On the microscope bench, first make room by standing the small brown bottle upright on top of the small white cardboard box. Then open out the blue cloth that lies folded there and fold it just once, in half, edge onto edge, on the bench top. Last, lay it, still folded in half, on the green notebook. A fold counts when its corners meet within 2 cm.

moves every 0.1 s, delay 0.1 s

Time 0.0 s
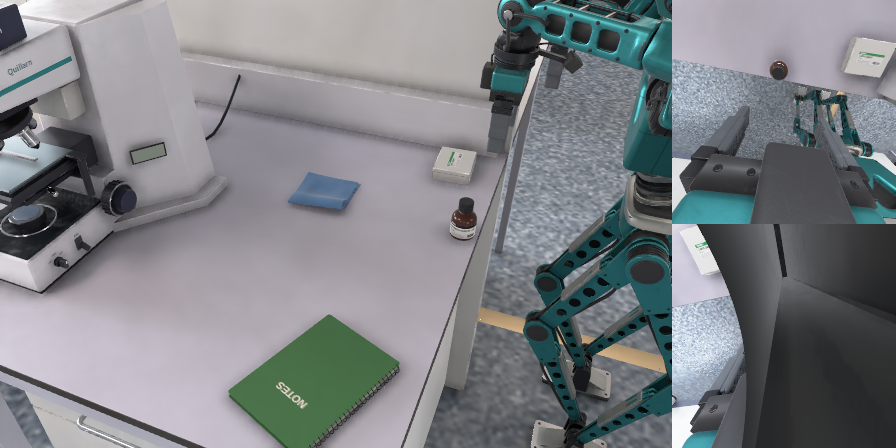C537 R614628547500600500539500592094e633583617 L570625478500600500539500592094e623575428

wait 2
L500500498
L500500495501498500500
L501501492501497500500
L501502489501497500500
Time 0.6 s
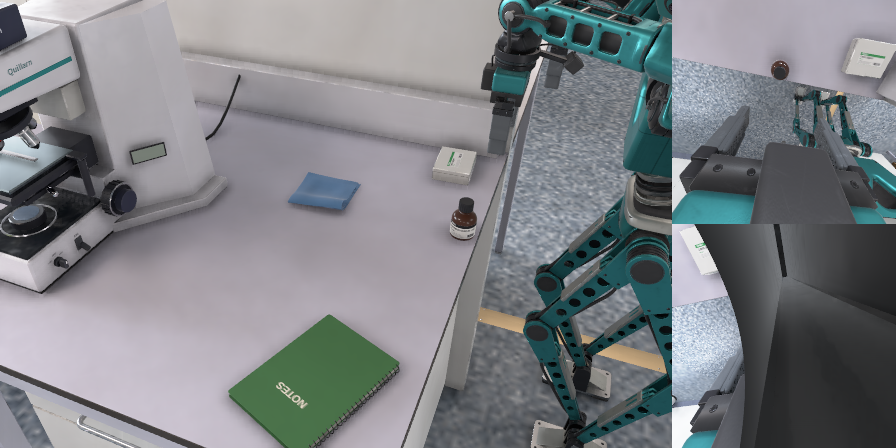C537 R614628547500600500539500592094e633583617 L570625477500600501537499593094e624576427

L501503486501496501500e508508491
L502503484502495501500e510510490
L503505484503495500500
L503507483503494499500
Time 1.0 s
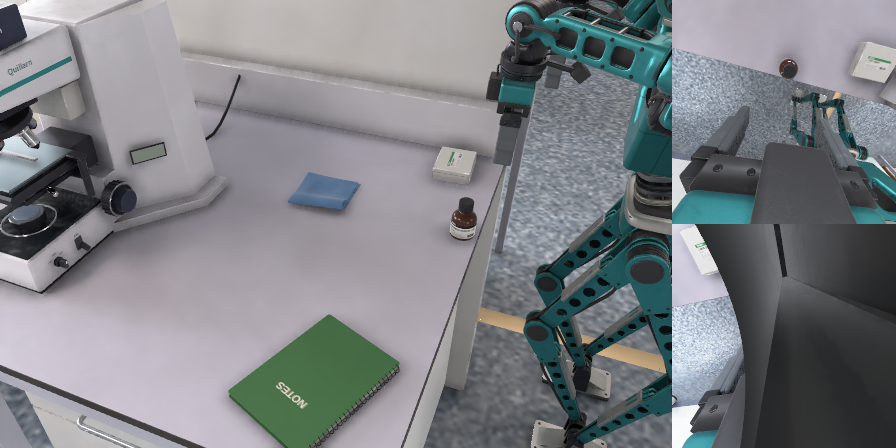C537 R614628547500600500539500592094e633583617 L571626471499600504532497595094e627580423

L502509484503494499500
L503510485503495499500e506520489
L503512487503496499500e504524489
L503514490503497499500e502525490
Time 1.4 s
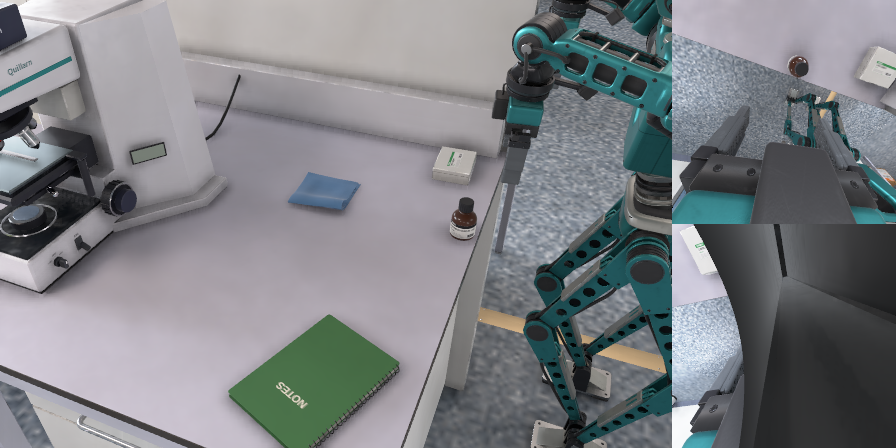C537 R614628547500600500539500592094e633583617 L572631464500600509524491597094e631588418

L502515493503497498500e499525492
L501516497503498498500e496525494
L500516500503500498500e494527495
L500515504502501498500e491526497
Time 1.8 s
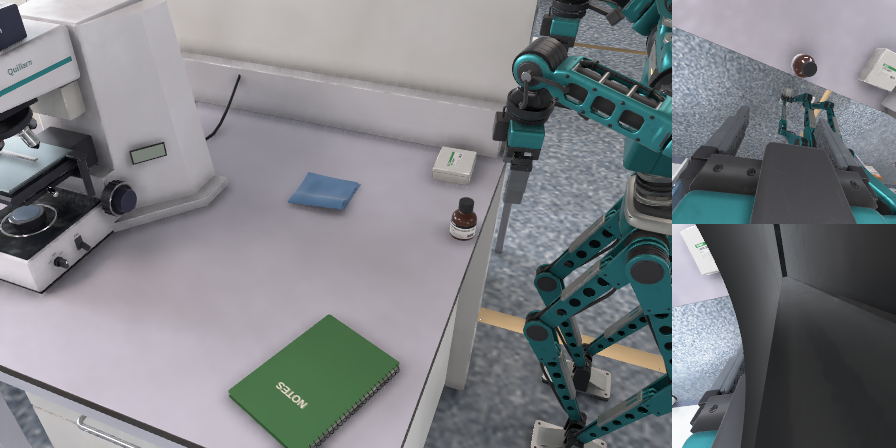C537 R614628547500600500539500592094e633583617 L572637461502599514520486597094e631600414

L498514507501502498500e488524499
L497512509501503498500e486521501
L496510511500504499500e484517503
L496508513499504500500e483514504
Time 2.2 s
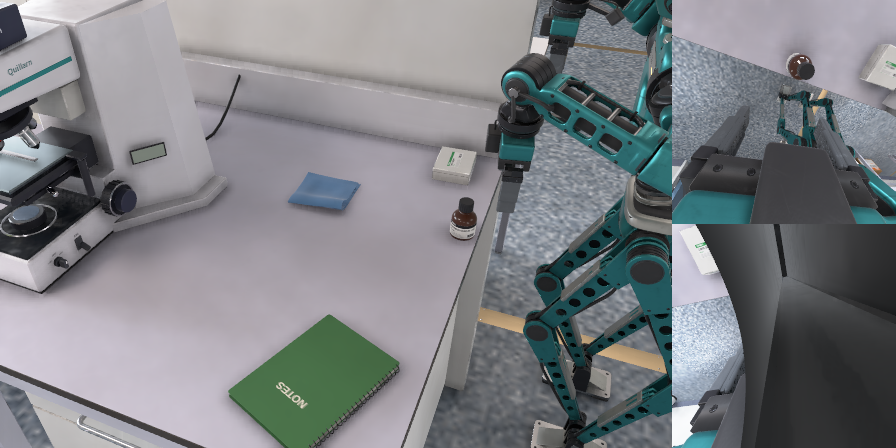C537 R614628547500600500539500592094e633583617 L571643465505599516523483596094e626610413

L495506514498504500500e481511506
L495504513497505501500e482508507
L495503512496505501500
L495501511496505502500
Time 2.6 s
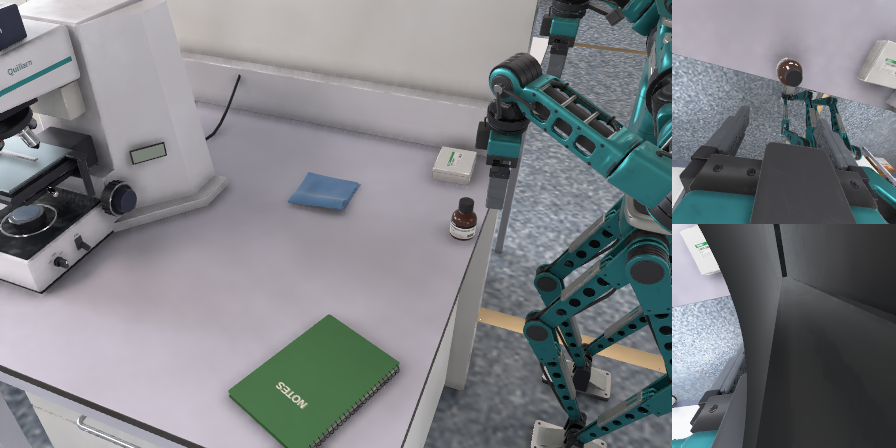C537 R614628547500600500539500592094e633583617 L569646470505599512530487594094e618615416

L495499511496504502500e485503508
Re500498500 L495498509496503502500e487497507
Re501499500 L495497508496503502500e490495506
L496496507496503503500e490496507
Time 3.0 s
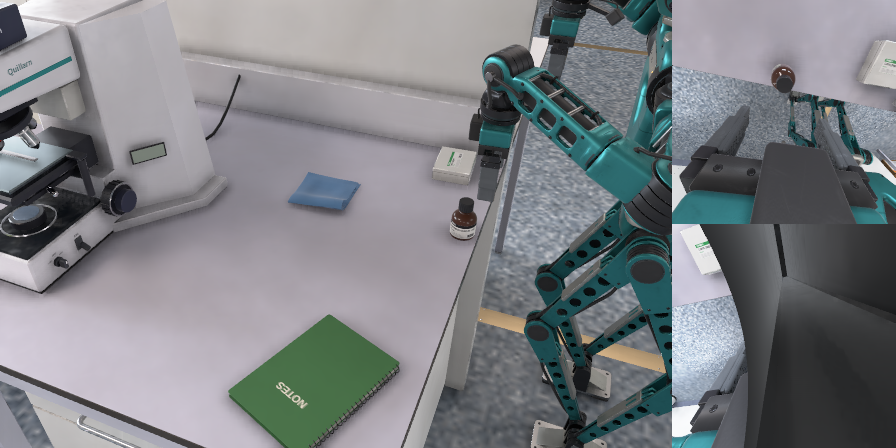C537 R614628547500600500539500592094e633583617 L567645475503600506535493593094e612616419

L497497505496503502500e492497506
L498498503497502501500e495497504
L498498502498501501500
hold
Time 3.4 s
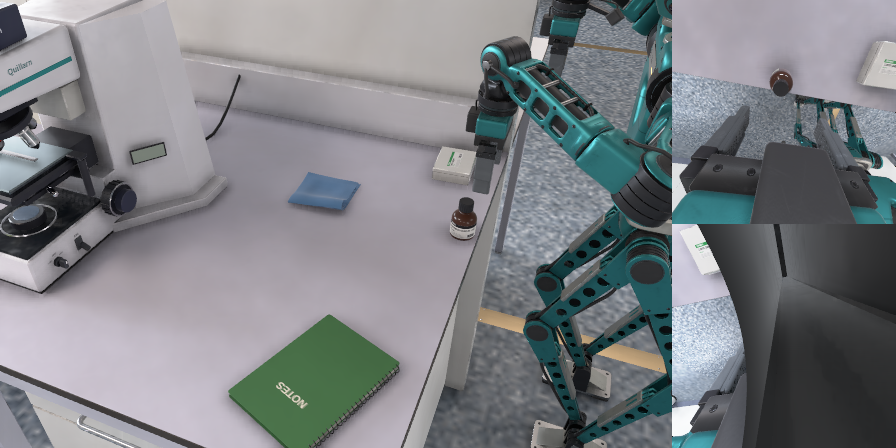C537 R614628547500600500539500592094e633583617 L566644477501600500539499592094e608615422

L499500501
hold
hold
hold
L493513500500500500492
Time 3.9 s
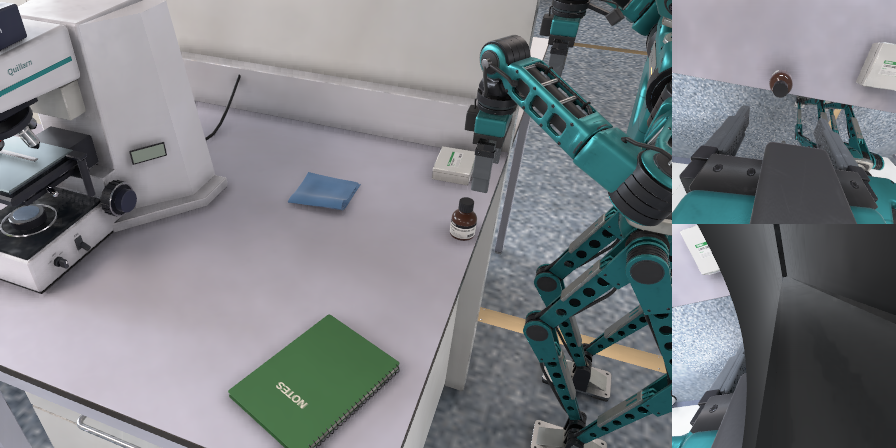C537 R614628547500600500539500592094e633583617 L566644477500600500539500592094e607614422

L486527500500500500486
L484536500
L486538500
L492537500
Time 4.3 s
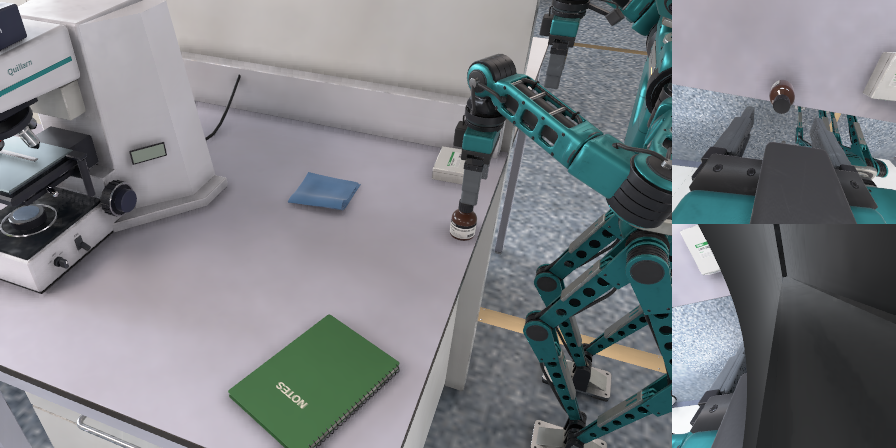C537 R614628547500600500539500592094e633583617 L561654477501600500539500592080e607616423

L497534500
L500530499
L501526499
L500516500
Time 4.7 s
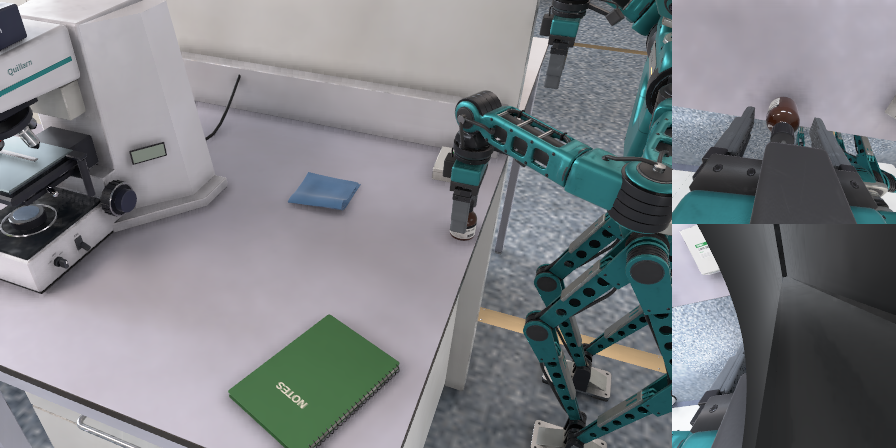C537 R614628547500600500539500592094e633583617 L559669477501600500539500592080e607618422

hold
hold
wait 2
L500500500500500500460
L500500500500500500460
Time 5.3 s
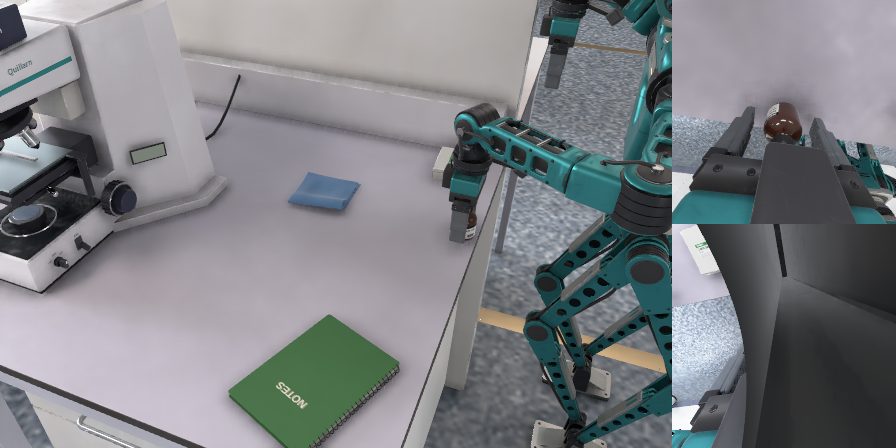C537 R614628547500600500539500592094e633583617 L559673477500600500539500592080e607619422

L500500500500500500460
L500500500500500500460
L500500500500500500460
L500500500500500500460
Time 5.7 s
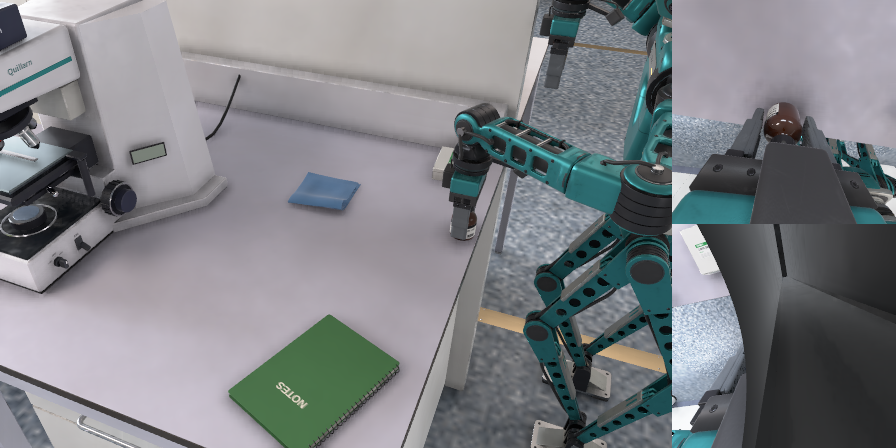C537 R614628547500600500539500592094e633583617 L559673477500600500539500592052e607619422

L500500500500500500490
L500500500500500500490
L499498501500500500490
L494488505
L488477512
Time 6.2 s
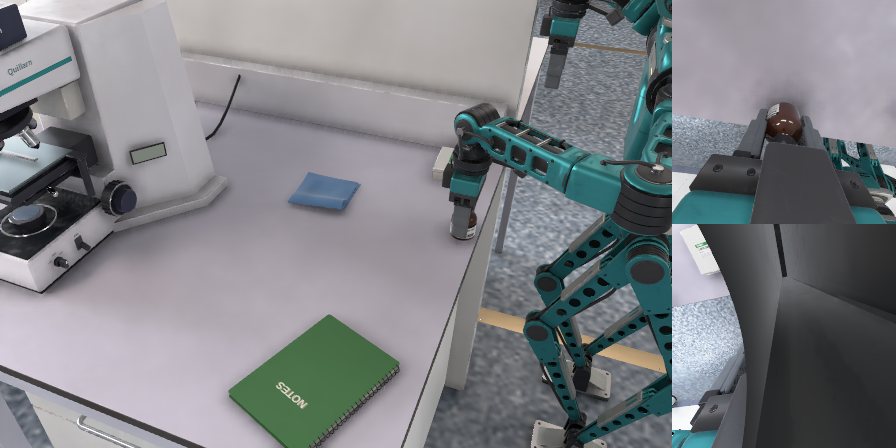C537 R614628547500600500539500592094e633583617 L559673477500600500539500592046e607619422

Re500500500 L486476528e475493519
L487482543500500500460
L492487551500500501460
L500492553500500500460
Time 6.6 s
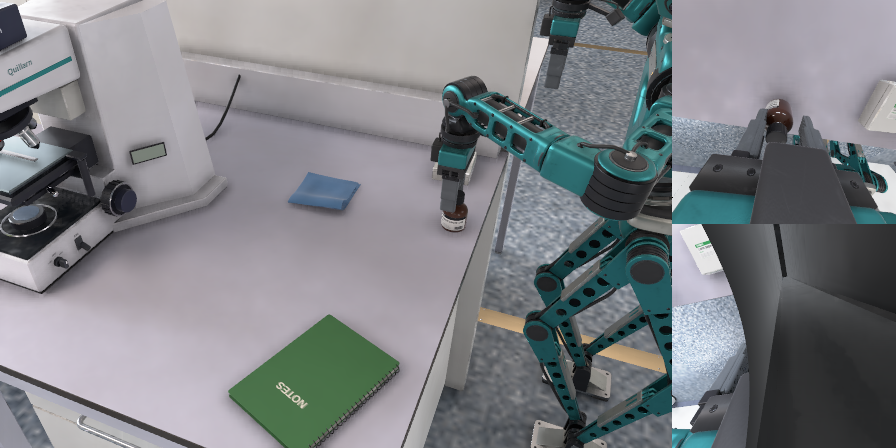C537 R614628547500600500539500592094e633583617 L553664489500600500539500592048e597617430

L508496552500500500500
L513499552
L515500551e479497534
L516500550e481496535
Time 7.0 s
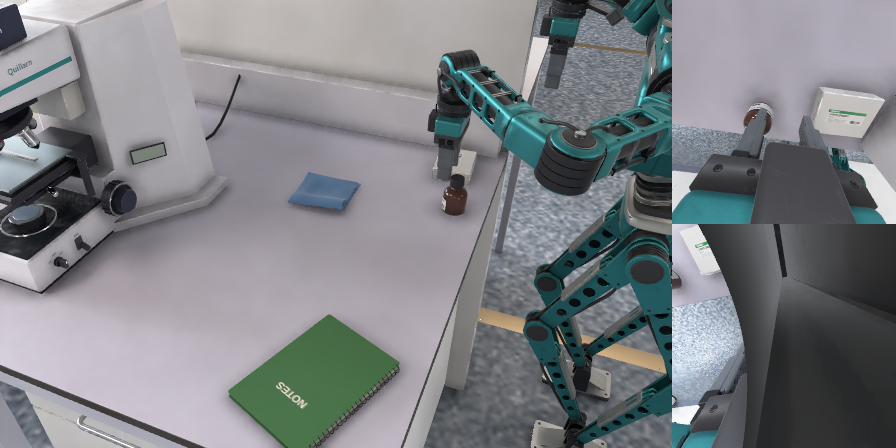C537 R614628547500600500539500592094e633583617 L556662512500600500539500592048e585616445

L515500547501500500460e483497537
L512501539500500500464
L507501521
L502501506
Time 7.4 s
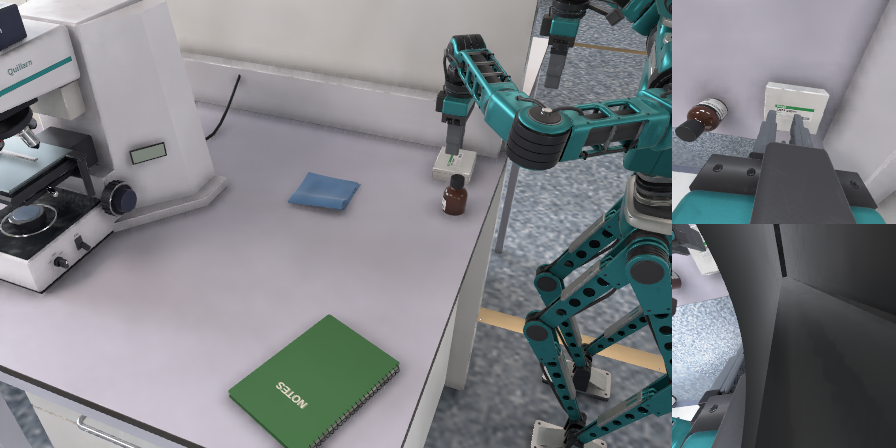C537 R614628547500600500539500592094e633583617 L563662532500600499539501592018e578615461

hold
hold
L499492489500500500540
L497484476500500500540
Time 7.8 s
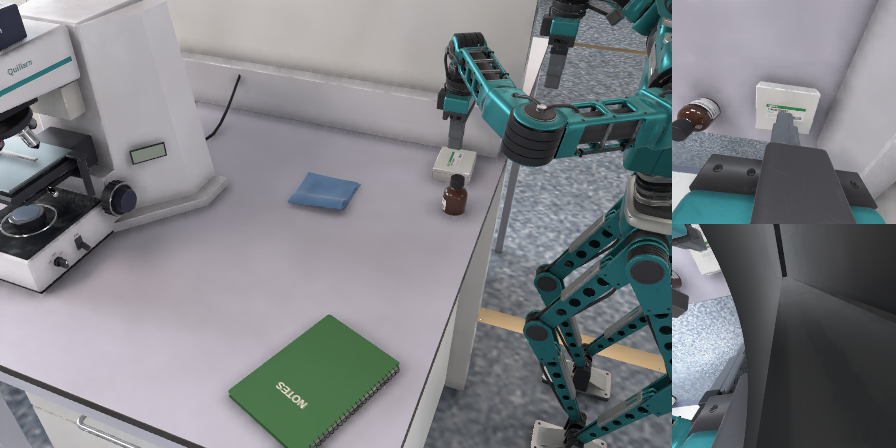C537 R614628547500600500539500592094e633583617 L563662534500600500539500592000e577615462

L495484466501500500540
L495489461500500500540
L494495458500500500540
L494498458500500500540
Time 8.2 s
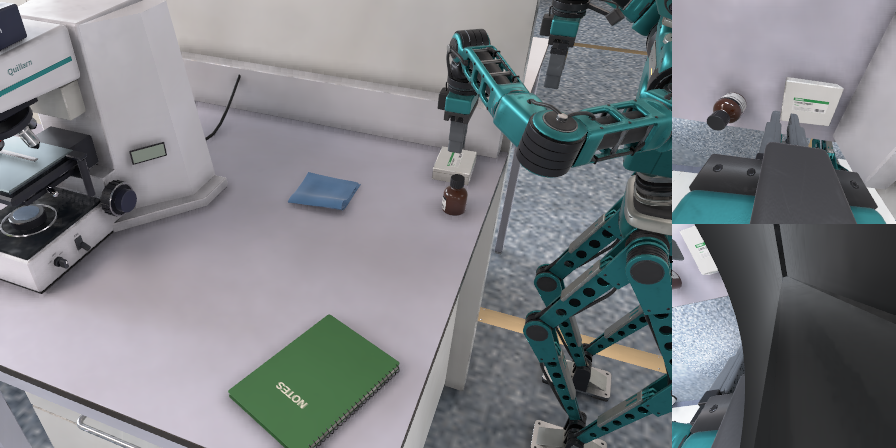C537 R614628547500600500539500592094e633583617 L561656520500600500539500592017e582614451

L494501457500500499540
L495504460499500499540
L496513472499500500540
L498523486
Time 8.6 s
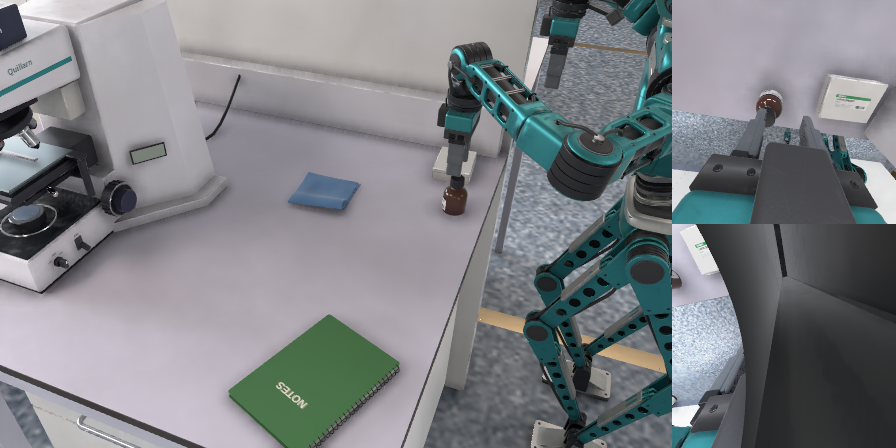C537 R614628547500600500539500592094e633583617 L559656502500600500539500592053e591615437

L499529494
L500530499e502505497
L500528500e501503499
L500524500
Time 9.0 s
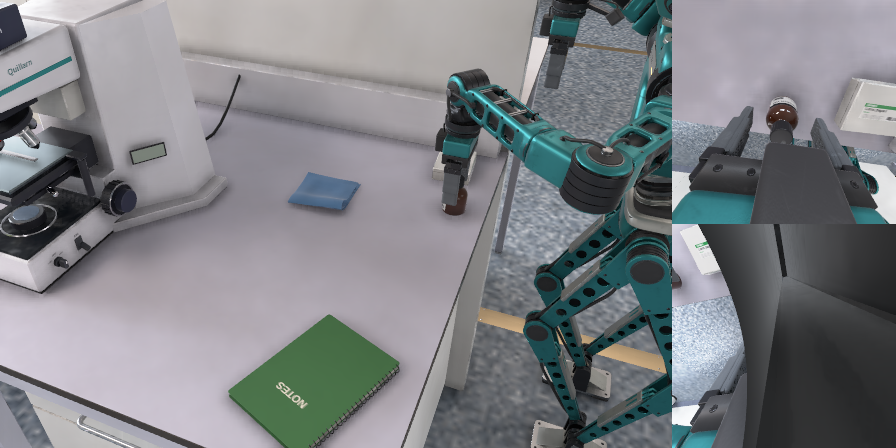C537 R614628547500600500539500592094e633583617 L558668498500600500539500592084e594618434

L500514500
L500505500
hold
hold
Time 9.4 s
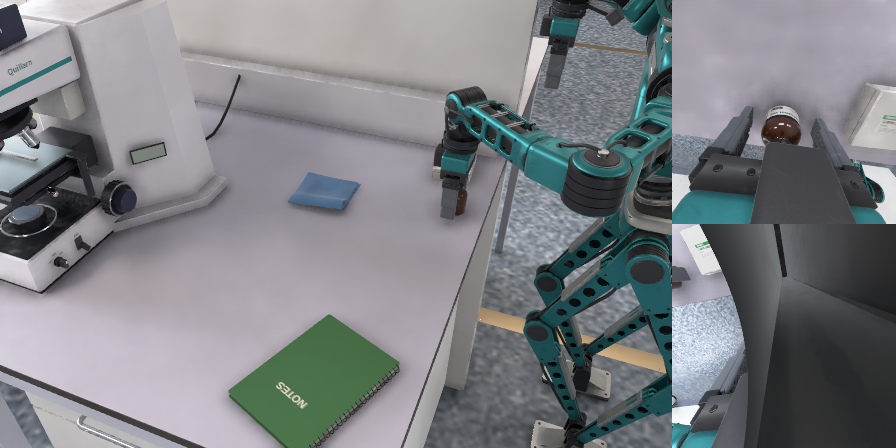C537 R614628547500600500539500592094e633583617 L558675498500600500539500592084e594619434

L500499500500500500460
L500499500500500500460
L500500500500500500460
L500500500500500500460
L500500500500500500460
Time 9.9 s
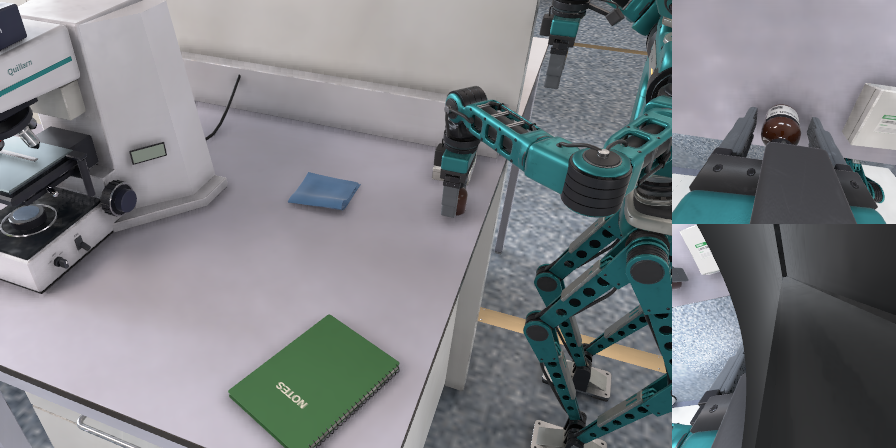C537 R614628547500600500539500592094e633583617 L558674498500600500539500592069e594619434

L500500500500500500460
L500500500500500500460
L500500500500500500490
L500498500500500500490
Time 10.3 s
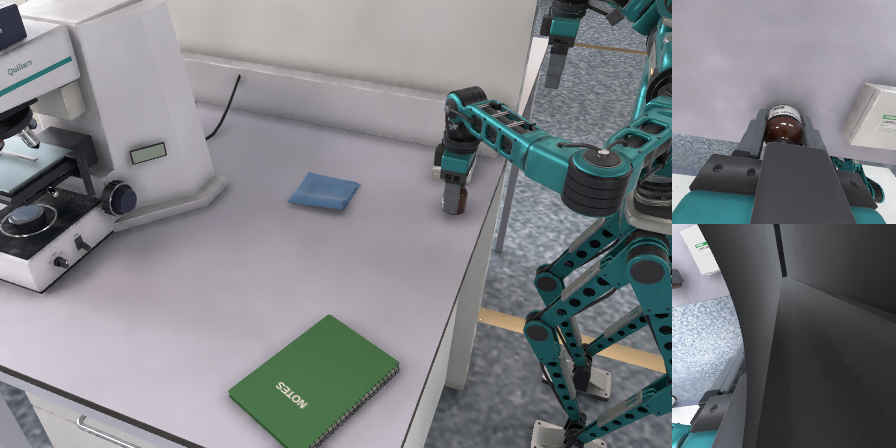C537 R614628547500600500539500592094e633583617 L558674498500600500539500592047e594619434

L500487500500500500490
L500476503
L502473515
L504477530
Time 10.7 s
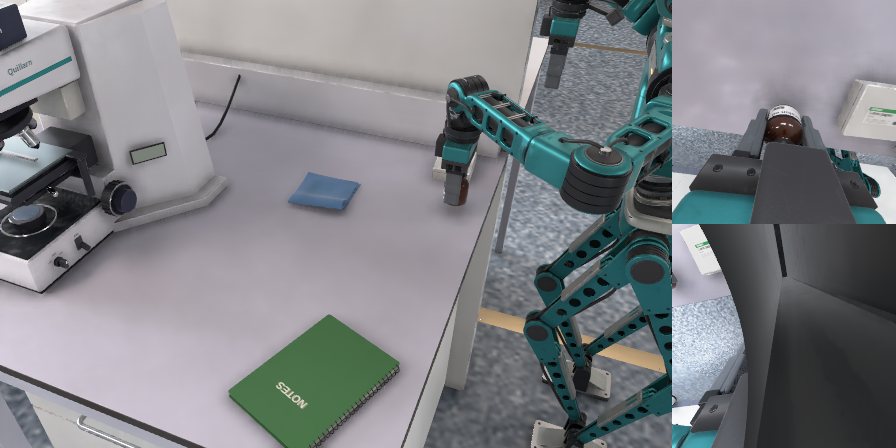C537 R614628547500600500539500592094e633583617 L558668499500600500539500592047e593618434

L506487541
L507495547
L507500548e478496537
L506501547
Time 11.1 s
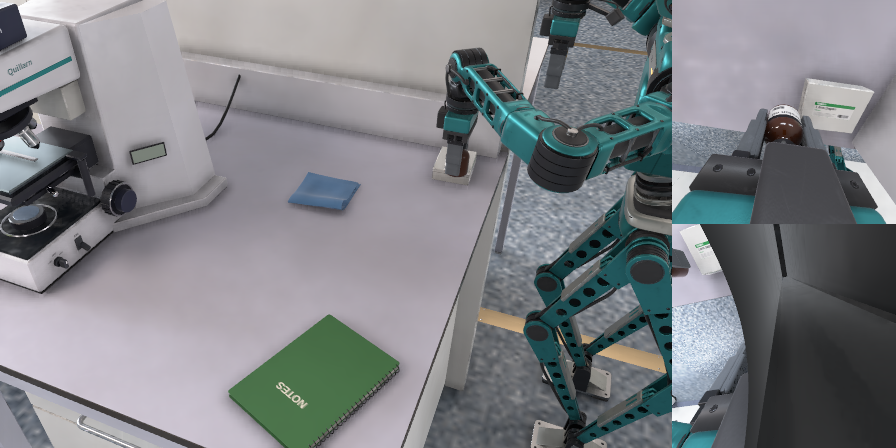C537 R614628547500600500539500592094e633583617 L561663518500600499539501592047e585617446

L506500542
L505502534
L503508520
L501512508
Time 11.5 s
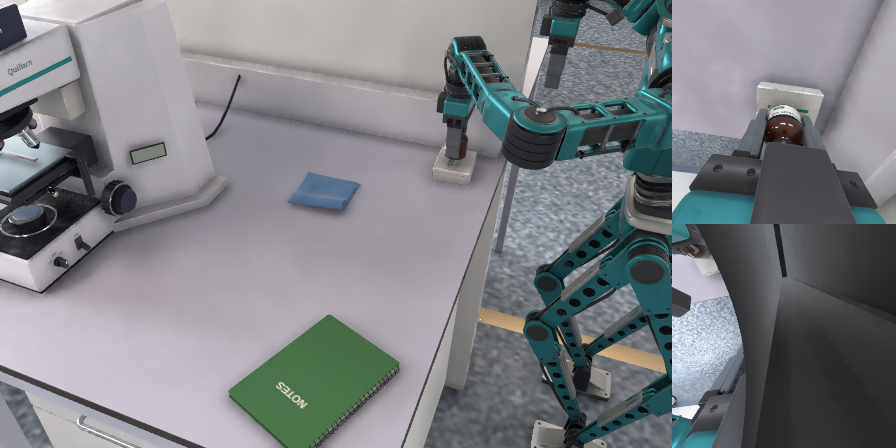C537 R614628547500600500539500592094e633583617 L564664534500600499539501592047e578616462

L500509502
hold
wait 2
L500500500500500500525
hold
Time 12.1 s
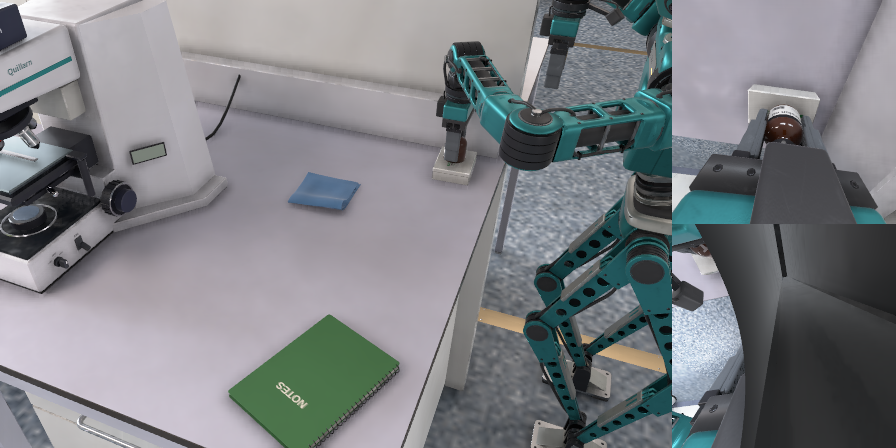C537 R614628547500600500539500592094e633583617 L564667535500600500539500592047e577618463

hold
hold
hold
hold
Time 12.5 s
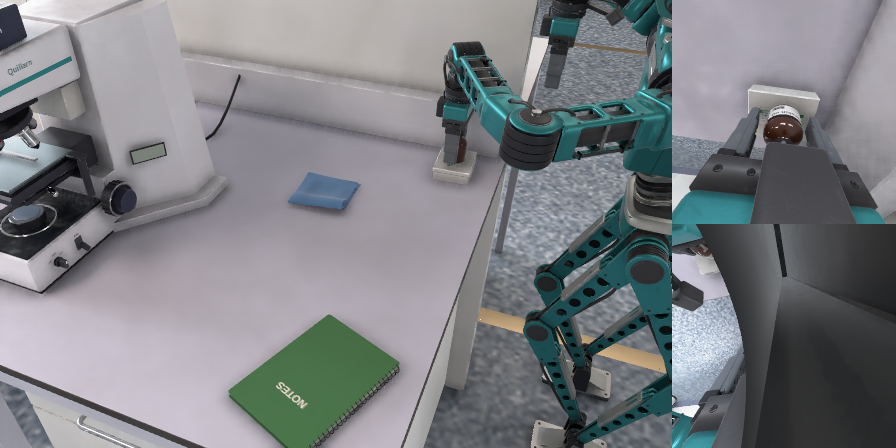C537 R614628547500600500539500592094e633583617 L564667535500600500539500592071e577618463

L500498500
L500486500
L500471500
L498459500
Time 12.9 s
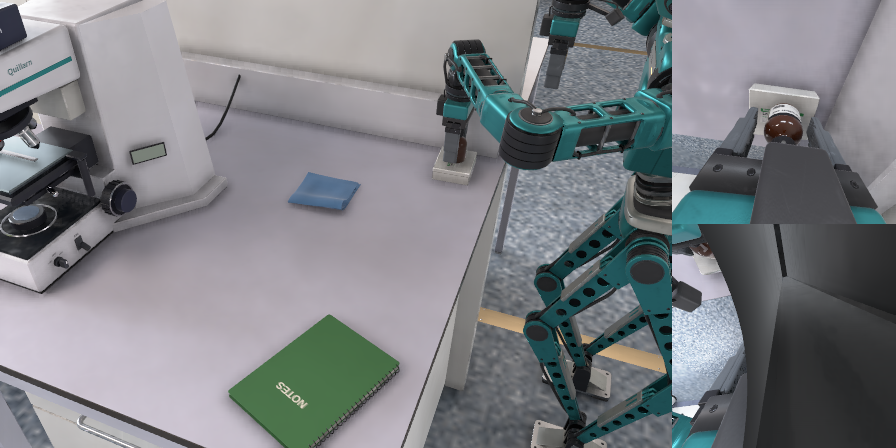C537 R614628547500600500539500592094e633583617 L564664535500600500539500592072e577617463

L493455500e500479505
L477466502e499482510
L459482502e497489516
L450497500500500501500
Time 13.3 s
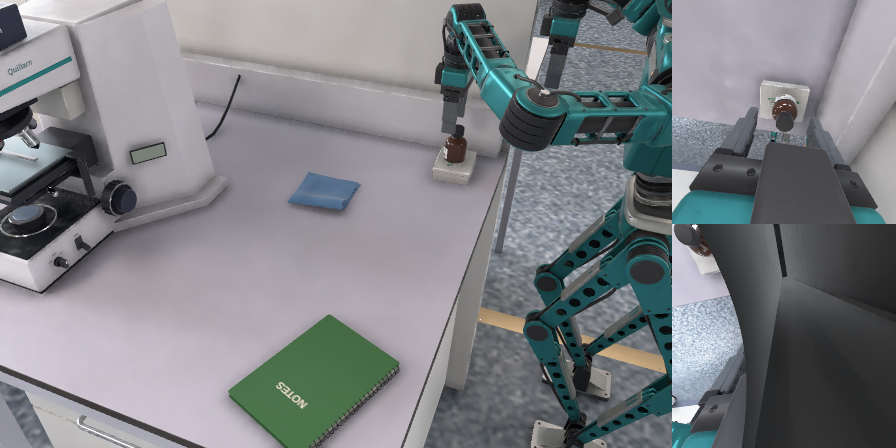C537 R614628547500600500539500592094e633583617 L559647536500600500539500592072e577609466

L448506496501500503493
L449513491502499505500
L450517486503499507487
L451520484503499509500
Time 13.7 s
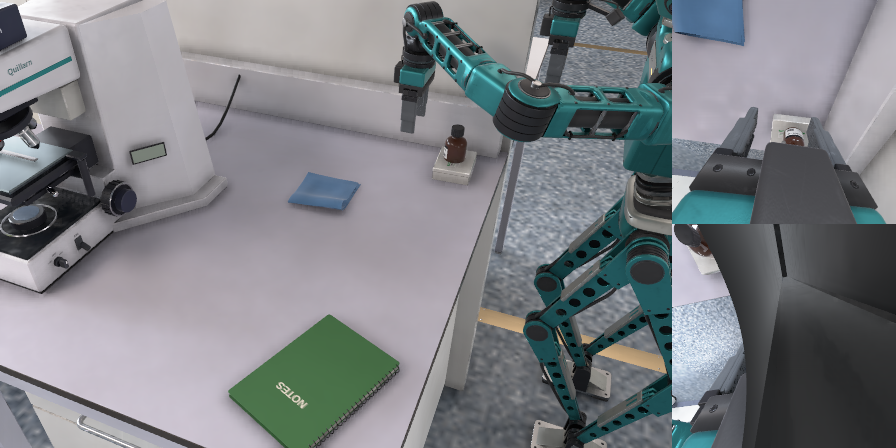C537 R614628547500600500539500592094e633583617 L537648534497600501539500592071e576609472

L451521483503499509491
L451521483503499509500
L451520483503499509494
L452520483503499508500e498506511
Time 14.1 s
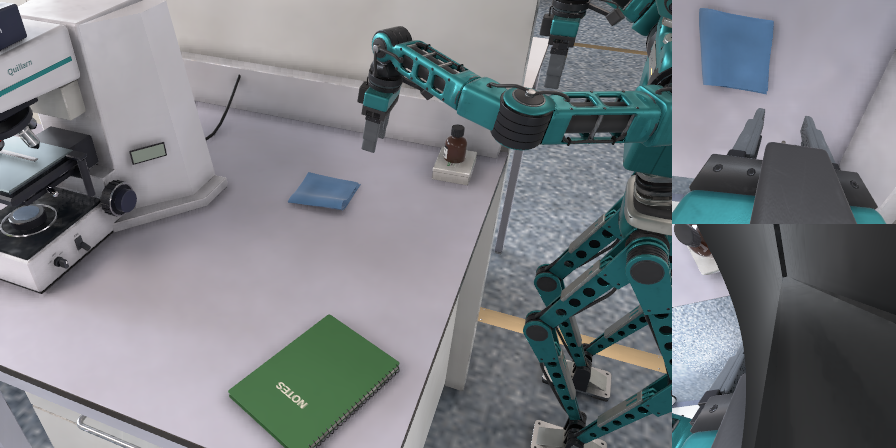C537 R614628547500600500539500592094e633583617 L516657528485599506537500593053e575614472

L454520484503500508497
L461516486502500508500
L471513489501499506500
L484507494
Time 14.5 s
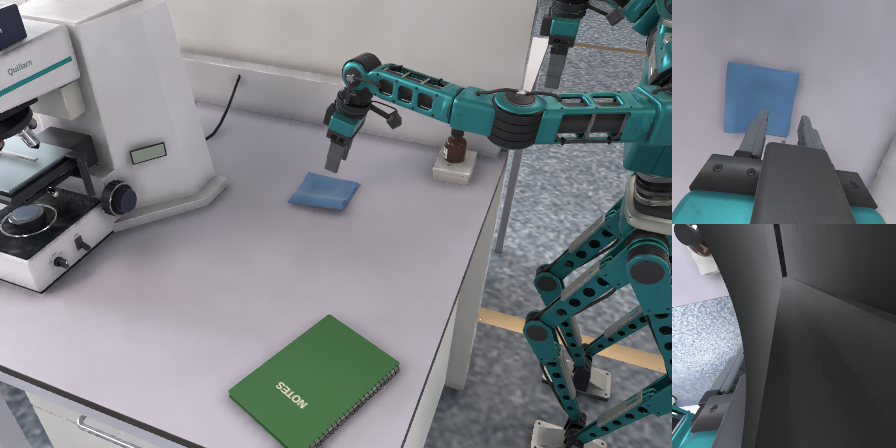C537 R614628547500600500539500592094e633583617 L497664521475596510537500593044e574617479

L494503498500500502500
hold
hold
L497510501500499500500
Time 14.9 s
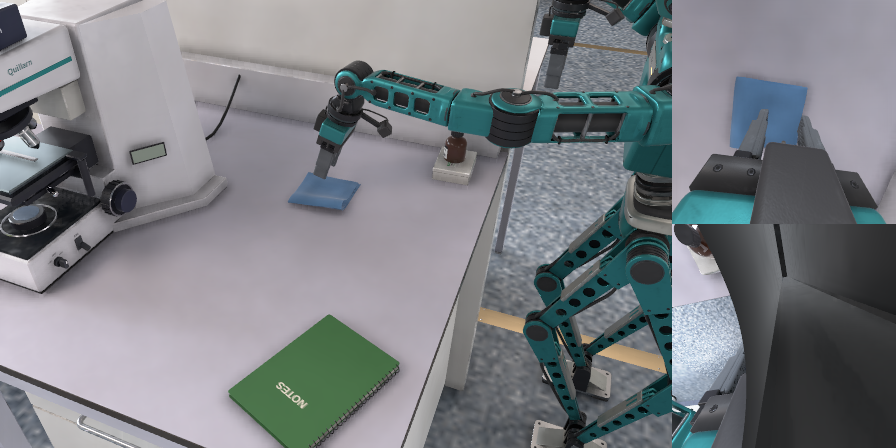C537 R614628547500600500539500592094e633583617 L492666519472595511536500593044e574617482

L494518501500498500500
L494520501
L495518500500499500500
L497515500
